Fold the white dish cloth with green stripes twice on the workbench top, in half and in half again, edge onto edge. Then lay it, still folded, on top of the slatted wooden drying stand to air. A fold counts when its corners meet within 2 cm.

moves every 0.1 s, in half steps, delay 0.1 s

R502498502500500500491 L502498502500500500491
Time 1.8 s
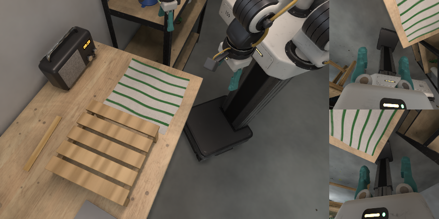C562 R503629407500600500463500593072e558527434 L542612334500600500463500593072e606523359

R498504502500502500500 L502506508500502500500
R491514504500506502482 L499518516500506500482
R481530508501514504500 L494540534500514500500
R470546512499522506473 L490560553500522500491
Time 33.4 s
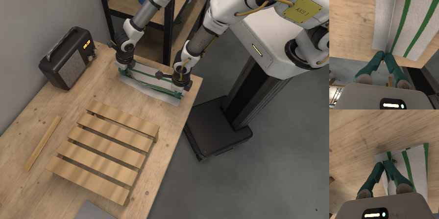C562 R458682393483598505547503588001e521578411 L517681364500600500547500588001e552559357

R503492507
hold
hold
hold
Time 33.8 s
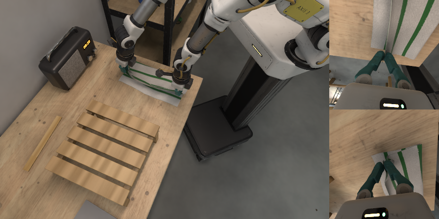C562 R458682394484598506547503588001e521577411 L517680364500600500547500588001e552558357

hold
hold
hold
hold
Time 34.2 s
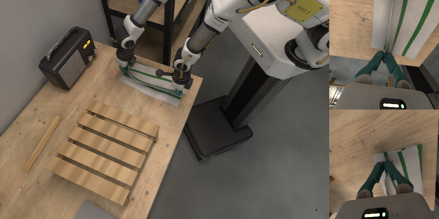C562 R458682394483598506547503588001e521577411 L518680364500600500547500588001e552558357

hold
hold
hold
hold
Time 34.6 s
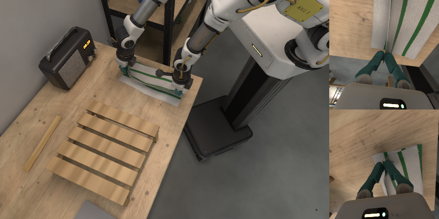C562 R458682394483598506547503588001e521577411 L518680364500600500547500588001e552558357

hold
hold
hold
hold
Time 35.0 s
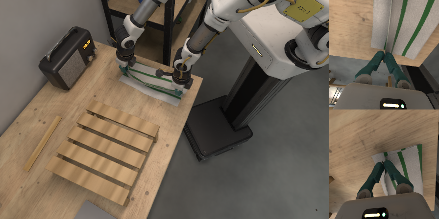C562 R458682394483598506547503588001e521577411 L517680364500600500547500588001e552558357

hold
hold
hold
hold
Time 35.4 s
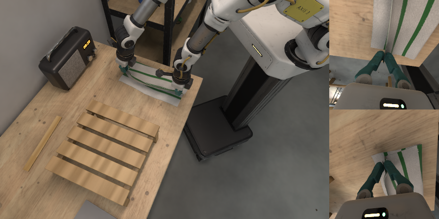C562 R458682394483598506547503588001e521577411 L517680364500600500547500588001e552558357

hold
hold
hold
hold
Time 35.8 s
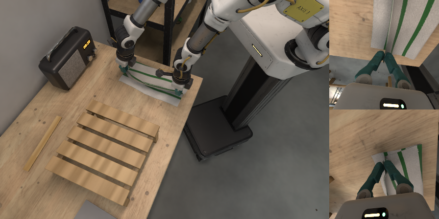C562 R458682394483598506547503588001e521577411 L518680364500600500547500588001e552558357

hold
hold
hold
hold
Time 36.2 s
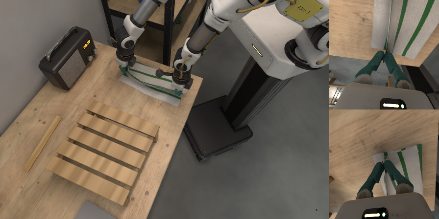C562 R458682394483598506547503588001e521577411 L517680364500600500547500588001e552558357

hold
hold
hold
hold
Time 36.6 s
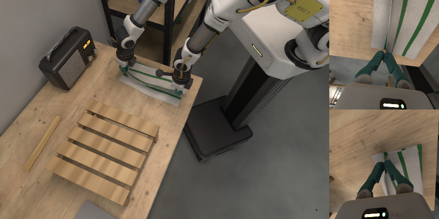C562 R458682394483598506547503588001e521577411 L517680364500600500547500588001e552558357

hold
hold
hold
hold
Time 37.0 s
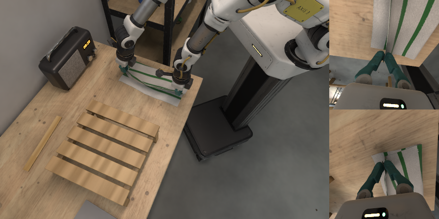C562 R458682394483598506547503588001e521577411 L518680364500600500547500588001e552558357

R505488507 L507490507
R512478518 L511480516
R519462533 L518466531
R525450544 L524456542
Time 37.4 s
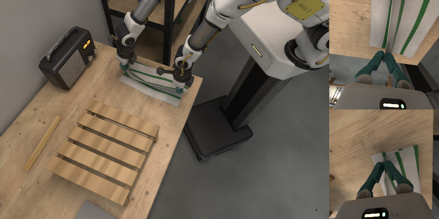C562 R460678398483598506547503588001e522571412 L519677367500600500547500588001e554555359

R526442552 L530448549
R529440556 L531446553
R531440557 L531446555
R532444559 L533450557
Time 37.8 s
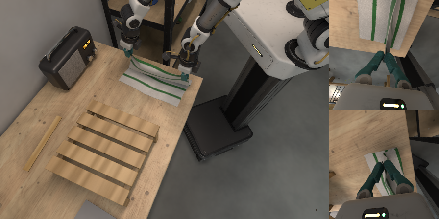C562 R465666408483598505547503588001e526557418 L525666378499600500547500588001e561546365

R534450563 L536454560
R537458564 L536460562
R537472564 L537472564
R537484564 L536484562
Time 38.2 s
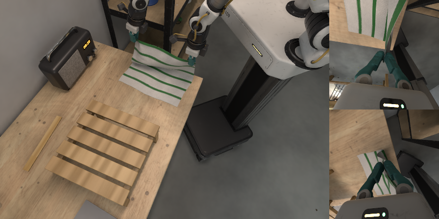C562 R471658421483598506547503588001e530547426 L531659390500600500547500588001e568540371

R530492551 L530494549
R521496533 L521498533
R511498514 L511500516
hold
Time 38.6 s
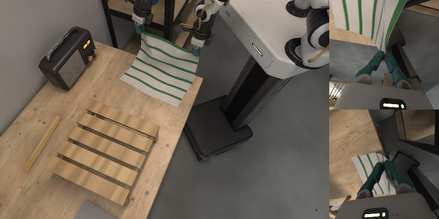C562 R476657429483598506547503588001e532544430 L536658398500600500547500588001e570539375

hold
hold
hold
hold
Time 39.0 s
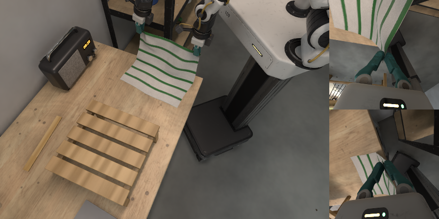C562 R476657429484598506547503588001e532544430 L536658398500600500547500588001e570539375

hold
hold
hold
hold
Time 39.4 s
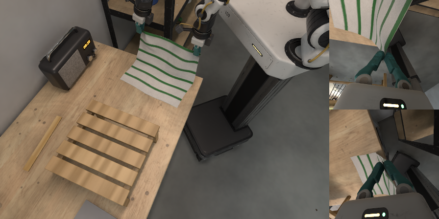C562 R476657429483598506547503588001e532544430 L536658398500600500547500588001e570539375

hold
hold
hold
hold
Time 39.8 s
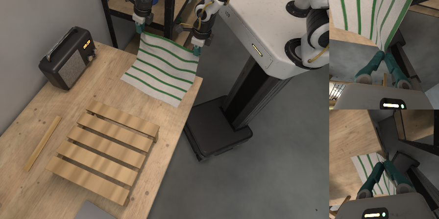C562 R476657429483598506547503588001e532544430 L536658398500600500547500588001e570539375

hold
hold
hold
hold
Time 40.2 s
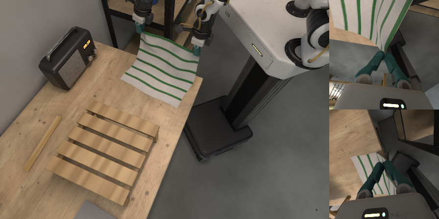C562 R476657429483598506547503588001e532544430 L536658398500600500547500588001e570539375

hold
hold
hold
hold
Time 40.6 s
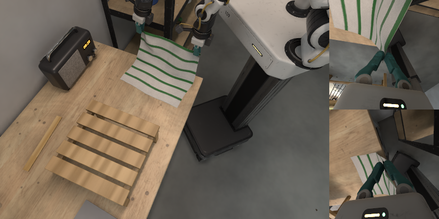C562 R476657429483598506547503588001e532544430 L536658398500600500547500588001e570539375

hold
hold
hold
hold
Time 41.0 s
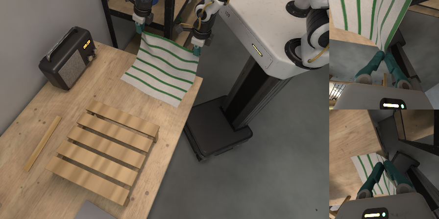C562 R476657429484598506547503588001e532544430 L536658398500600500547500588001e570539375

hold
hold
hold
hold
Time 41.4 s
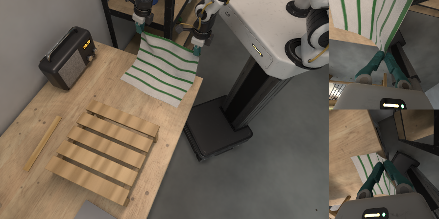C562 R476657429483598506547503588001e532544430 L536658398500600500547500588001e570539375

hold
hold
hold
hold
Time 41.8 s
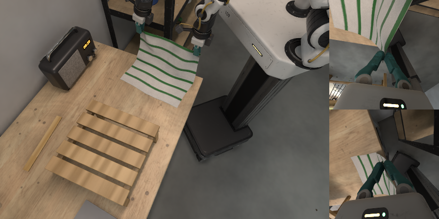C562 R476657429484598506547503588001e532544430 L536658398500600500547500588001e570539375

hold
hold
hold
hold
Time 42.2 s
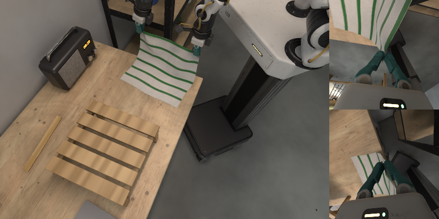C562 R476657429484598506547503588001e532544430 L536658398500600500547500588001e570539375

hold
hold
hold
hold
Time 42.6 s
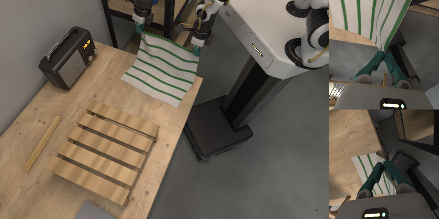C562 R476657429483598506547503588001e532544430 L536658398500600500547500588001e570539375

hold
hold
hold
hold
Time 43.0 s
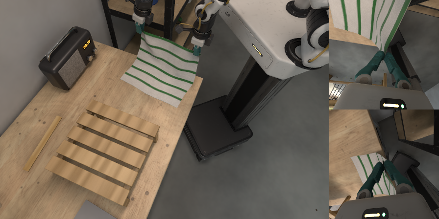C562 R476657429483598506547503588001e532544430 L536658398500600500547500588001e570539375

hold
hold
hold
hold
